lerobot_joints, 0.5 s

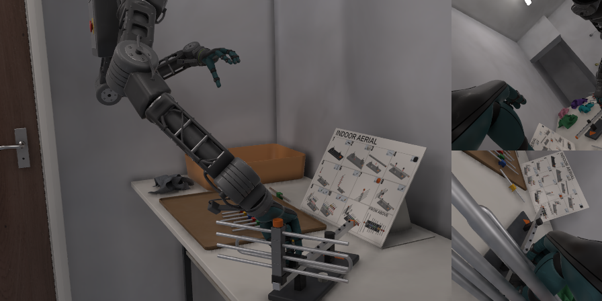R joints -34 54 11 55 135 -42 -135, 248 -713 109, 24 -32 -92, 76 65 -3, 27, tips 15 26 124, 24 67 125, 6 68 125, -10 43 56. L joints -19 26 7 135 96 -63 -58, 359 121 459, 25 -66 -71, -24 67 -70, 96, tips 15 12 123, 21 -106 124, 4 -106 125, -13 -107 122. Torso joints 618. Base. Camera -186 -1775 579, 27 94 -20, 96 -28 -4
{"right_j1.pos": -33.5, "right_j2.pos": 54.0, "right_j3.pos": 11.0, "right_j4.pos": 54.7, "right_j5.pos": 135.0, "right_j6.pos": -41.7, "right_j7.pos": -135.0, "right_grip.pos": 28, "right_thumb_x.pos": 14.9, "right_thumb_y.pos": 25.7, "right_thumb_z.pos": 124.1, "right_index_x.pos": 23.8, "right_index_y.pos": 67.1, "right_index_z.pos": 125.4, "right_middle_x.pos": 5.9, "right_middle_y.pos": 67.6, "right_middle_z.pos": 124.7, "right_ring_x.pos": -9.9, "right_ring_y.pos": 42.6, "right_ring_z.pos": 56.2, "left_j1.pos": -19.0, "left_j2.pos": 26.1, "left_j3.pos": 6.9, "left_j4.pos": 134.7, "left_j5.pos": 95.7, "left_j6.pos": -62.6, "left_j7.pos": -57.9, "left_grip.pos": 100, "left_thumb_x.pos": 15.1, "left_thumb_y.pos": 12.0, "left_thumb_z.pos": 123.1, "left_index_x.pos": 21.1, "left_index_y.pos": -105.7, "left_index_z.pos": 124.2, "left_middle_x.pos": 4.0, "left_middle_y.pos": -106.2, "left_middle_z.pos": 125.3, "left_ring_x.pos": -12.5, "left_ring_y.pos": -106.9, "left_ring_z.pos": 121.5, "t1.pos": 617.9, "forward.pos": 0.0, "left.pos": 0.0, "turn_left.pos": 0.0}

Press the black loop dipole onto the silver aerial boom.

{"right_j1.pos": -29.5, "right_j2.pos": 52.7, "right_j3.pos": 9.2, "right_j4.pos": 50.9, "right_j5.pos": 133.8, "right_j6.pos": -42.9, "right_j7.pos": -136.6, "right_grip.pos": 12, "right_thumb_x.pos": 17.0, "right_thumb_y.pos": 47.9, "right_thumb_z.pos": 117.3, "right_index_x.pos": 22.7, "right_index_y.pos": 55.5, "right_index_z.pos": 121.6, "right_middle_x.pos": 5.5, "right_middle_y.pos": 57.1, "right_middle_z.pos": 121.0, "right_ring_x.pos": -9.9, "right_ring_y.pos": 42.6, "right_ring_z.pos": 56.2, "left_j1.pos": -19.0, "left_j2.pos": 26.1, "left_j3.pos": 7.0, "left_j4.pos": 134.7, "left_j5.pos": 95.7, "left_j6.pos": -62.6, "left_j7.pos": -57.9, "left_grip.pos": 100, "left_thumb_x.pos": 15.0, "left_thumb_y.pos": 12.0, "left_thumb_z.pos": 123.1, "left_index_x.pos": 21.1, "left_index_y.pos": -105.7, "left_index_z.pos": 124.2, "left_middle_x.pos": 4.0, "left_middle_y.pos": -106.2, "left_middle_z.pos": 125.3, "left_ring_x.pos": -12.6, "left_ring_y.pos": -106.9, "left_ring_z.pos": 121.5, "t1.pos": 618.0, "forward.pos": 0.1, "left.pos": 0.0, "turn_left.pos": 0.0}
